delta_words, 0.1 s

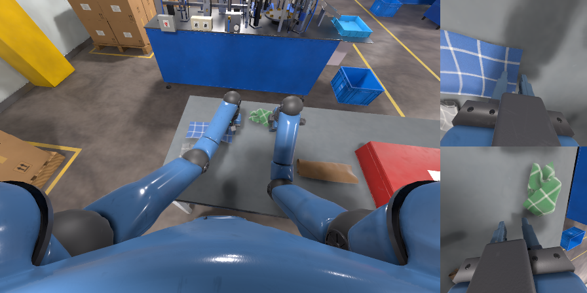R 271 588 492, 4 93 36, 12 -36 92, 35. L 61 662 514, 3 100 -1, 99 -3 -13, 28. Base. Head 0 58. Camera 1482, 0 85 53, 100 0 0

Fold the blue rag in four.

L down 2 B500500500
